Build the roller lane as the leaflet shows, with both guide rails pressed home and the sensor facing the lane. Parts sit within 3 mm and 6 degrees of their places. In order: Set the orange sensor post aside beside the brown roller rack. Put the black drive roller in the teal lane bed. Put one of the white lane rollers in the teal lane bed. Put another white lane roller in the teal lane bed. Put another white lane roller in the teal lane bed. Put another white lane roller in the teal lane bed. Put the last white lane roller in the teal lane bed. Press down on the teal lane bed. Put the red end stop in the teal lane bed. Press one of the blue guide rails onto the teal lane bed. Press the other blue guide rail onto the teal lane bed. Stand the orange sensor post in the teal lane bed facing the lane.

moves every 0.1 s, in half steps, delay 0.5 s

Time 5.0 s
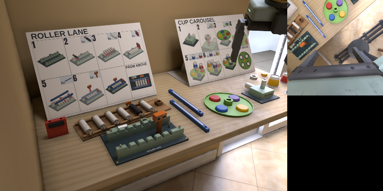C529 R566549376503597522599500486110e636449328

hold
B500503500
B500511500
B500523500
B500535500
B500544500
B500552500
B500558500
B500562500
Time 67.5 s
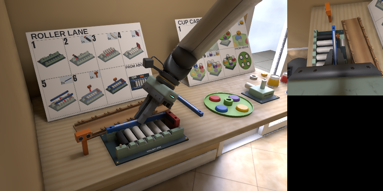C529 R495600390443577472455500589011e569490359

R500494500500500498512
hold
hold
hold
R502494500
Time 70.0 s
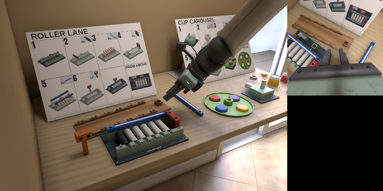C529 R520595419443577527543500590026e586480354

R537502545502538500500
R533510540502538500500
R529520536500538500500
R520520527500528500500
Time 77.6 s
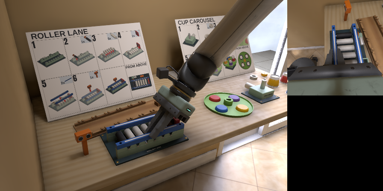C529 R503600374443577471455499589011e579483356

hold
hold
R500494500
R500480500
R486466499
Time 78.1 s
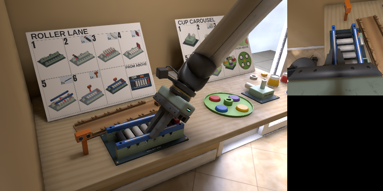C529 R503600374443577472455499589013e579483356

R462460495500498498500
R435462491500496498515
R415472488500496500500
R407480487500496500500
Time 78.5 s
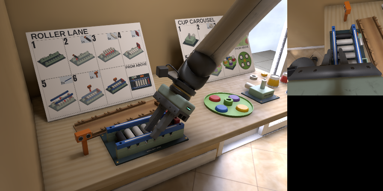C529 R503599374443577472455499589023e578482355

R405484487500496500500
R405484487500496500500
R405486487500496500500e430516481
R413492488
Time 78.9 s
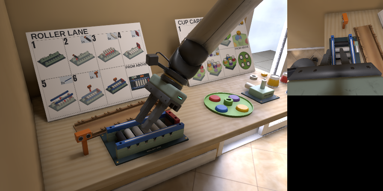C529 R495591373444578471454499589038e573477350

R431504489500498500500
R458510495500498500500
R482506497
hold
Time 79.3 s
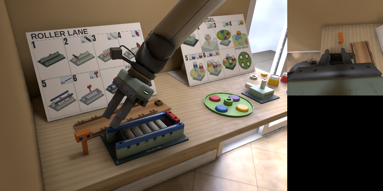C529 R474587370445578469451500587038e560480348

hold
hold
R500524502500494500500
R500546502500490500500e481532513
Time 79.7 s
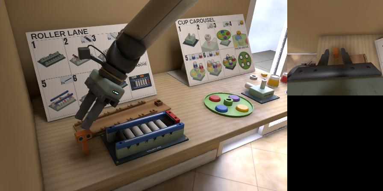C529 R459587368446578468449500586038e548485346

R500550500e477528508
R500536498e484518505
R502520500
hold
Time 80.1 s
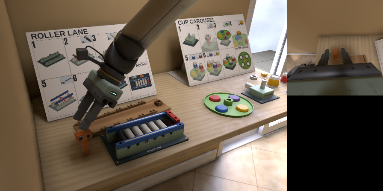C529 R458587368446578468449500586038e548485346

hold
hold
R500500500500500500471
hold
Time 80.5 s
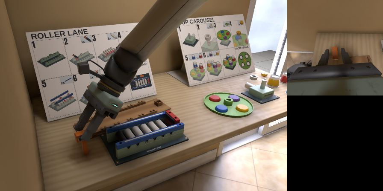C529 R458596368448578466445500584038e544490348

hold
hold
R500498500
R500486500
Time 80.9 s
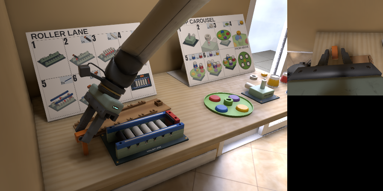C529 R459597368447578466445500584038e544491349

R500468502
R506442506
R519426515500502500500
R545440535500506500500
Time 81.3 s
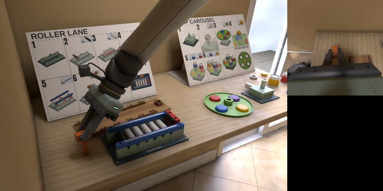C529 R459597368447578466445500584017e544491348

R568468555500506500500
R581488566500506500500
R583496566500506500500
R581498566500506500500
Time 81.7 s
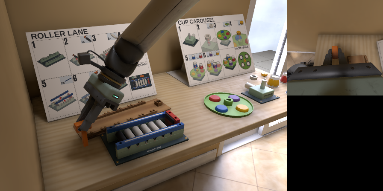C529 R460588369447578466445500584017e545486346

R581502568500506500500
R581508566500506500500
R577516561500506500500
R553532542
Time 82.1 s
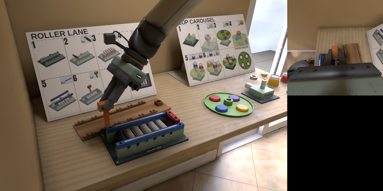C529 R472581379446578469449499586017e554480346

R528544524500502498500e516530527
R511532509500502498500e509520515
Re502504504
hold
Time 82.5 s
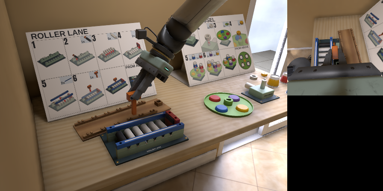C529 R491582394444578471453499588017e563481350

hold
R502506500
R502512498
R500520498
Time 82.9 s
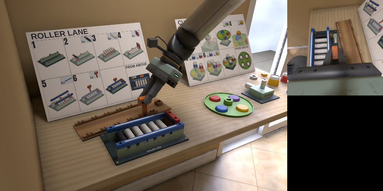C529 R499589400444578472455500589017e567486355

R500522500
R500524502
R500526500500500498500
R500518500
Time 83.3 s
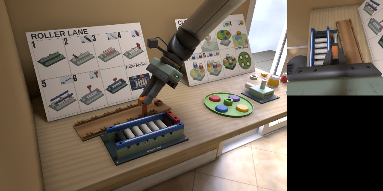C529 R499589400444578472455500590017e567486356

hold
hold
R500504498500500500512
hold
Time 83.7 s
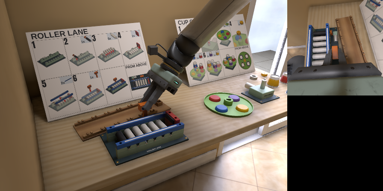C529 R499595400444578472455500590017e567489357

hold
hold
R502484500500502498500
R504456500502506498500
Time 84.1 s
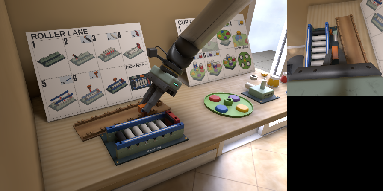C529 R499596400444578472455500589017e566490358

R509440491502516496540
R521440480502528494540
R532448470501534492533
R539456461501536492500
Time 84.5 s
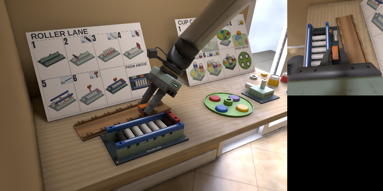C529 R499596399444578472455500589029e566490358

R541468459501534492500
R541474461501532492500
R532482472502522494500
R515492487500510496500
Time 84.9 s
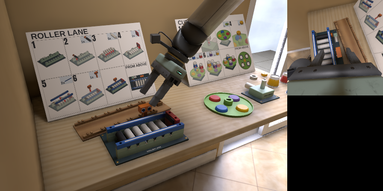C529 R502584396444581482470500595080e568479350

hold
hold
hold
hold
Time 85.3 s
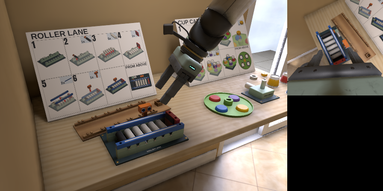C529 R511577388446584498495500600080e572464335

hold
hold
hold
hold
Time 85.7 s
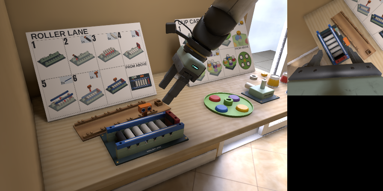C529 R512576387447585499498500600080e573462332

hold
hold
hold
hold
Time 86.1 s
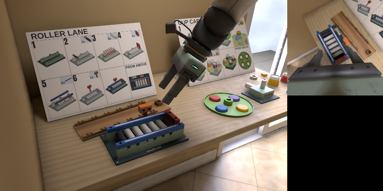C529 R512576387447585498497500600080e573462332

hold
hold
hold
hold
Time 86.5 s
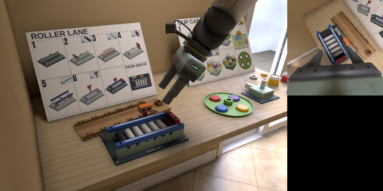C529 R512576387447585498497500600080e573462332

done
